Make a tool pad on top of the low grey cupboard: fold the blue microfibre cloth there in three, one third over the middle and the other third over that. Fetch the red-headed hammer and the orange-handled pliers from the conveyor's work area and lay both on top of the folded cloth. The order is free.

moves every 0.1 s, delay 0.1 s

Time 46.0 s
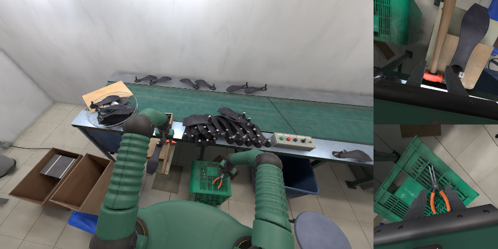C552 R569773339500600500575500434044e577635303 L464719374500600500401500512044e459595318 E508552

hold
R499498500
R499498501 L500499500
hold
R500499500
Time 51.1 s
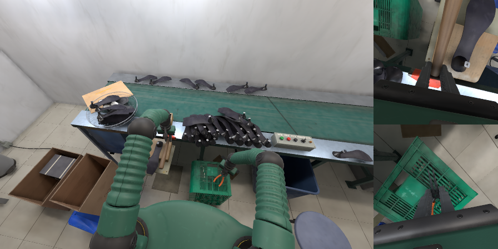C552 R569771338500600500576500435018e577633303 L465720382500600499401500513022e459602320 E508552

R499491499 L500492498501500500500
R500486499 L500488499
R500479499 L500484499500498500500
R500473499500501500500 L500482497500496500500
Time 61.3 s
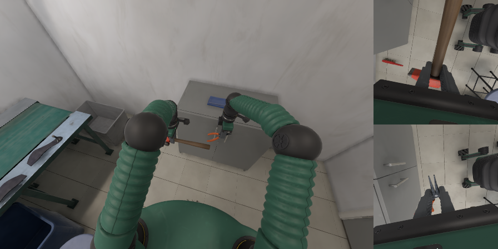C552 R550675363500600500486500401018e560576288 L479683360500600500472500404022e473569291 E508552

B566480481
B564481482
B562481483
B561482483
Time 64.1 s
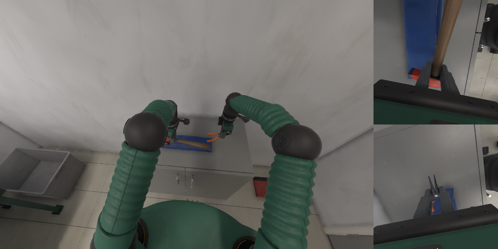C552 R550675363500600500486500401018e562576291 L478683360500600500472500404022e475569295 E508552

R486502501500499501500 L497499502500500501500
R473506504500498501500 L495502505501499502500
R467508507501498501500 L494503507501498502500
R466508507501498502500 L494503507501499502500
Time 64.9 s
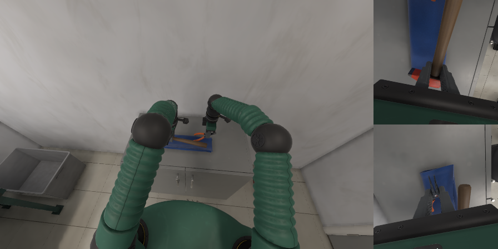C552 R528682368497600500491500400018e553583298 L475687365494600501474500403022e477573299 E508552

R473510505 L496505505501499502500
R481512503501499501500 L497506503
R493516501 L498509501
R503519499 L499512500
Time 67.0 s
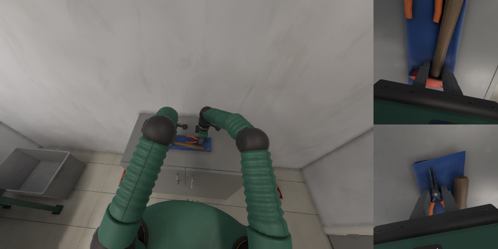C552 R520702370495600501493500400024e548597305 L473703368492600502476500403030e479584307 E508552

hold
hold
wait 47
R500498499 L501497499
R500496499 L501494499
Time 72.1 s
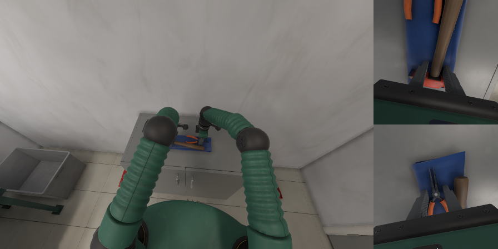C552 R521702370495600501493500400035e548596305 L473703368491600502476500403036e480584306 E508552

R500486499 L501485499
R500477498 L500476499
R501471497 L499470498
R503469495 L496469496
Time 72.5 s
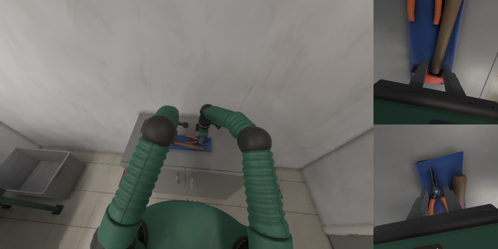C552 R521697370495600501493501400035e548593303 L474697368492600502476500403036e479581304 E508552

R510468488 L487469490
R518469480 L478469484
R522469475 L472469481500500500500
R524469473 L470469479
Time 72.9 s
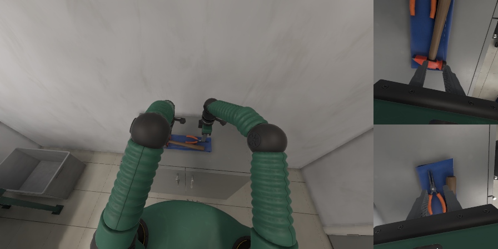C552 R525684366495600501493501400035e552582297 L468684364492600502476500403036e476571297 E508552

R525469473 L469470478
R523472474 L471472480
R515482483 L482482487
hold
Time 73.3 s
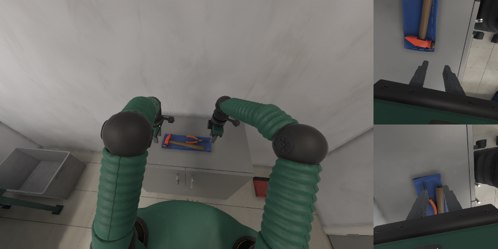C552 R534673356495600502493501400035e558569286 L457673357492600503476501403036e468561289 E508552

L499499500
hold
hold
hold
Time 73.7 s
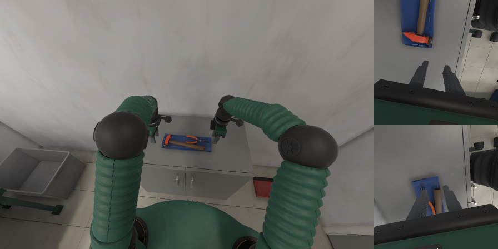C552 R536670354495600501493500400035e559568285 L454671355492600502476500403036e467560287 E508552

hold
L500498499
hold
hold
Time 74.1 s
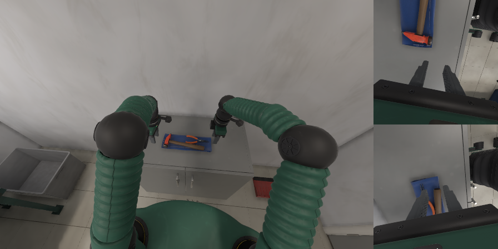C552 R536670354495600501493500400035e559568285 L454670355492600502476500403036e467560288 E508552

hold
hold
hold
hold
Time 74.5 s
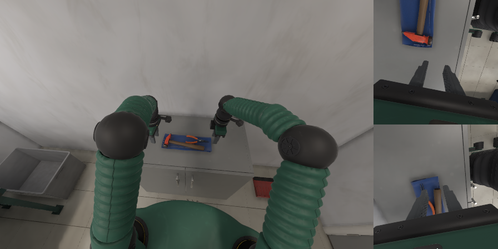C552 R536670354495600501493500400035e559568285 L454670355492600502476500403036e467560288 E508552

hold
hold
hold
hold
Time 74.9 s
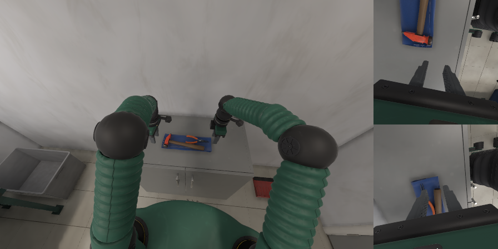C552 R536670354495600501493500400035e559568285 L454670355492600502476500403036e467560288 E508552

done
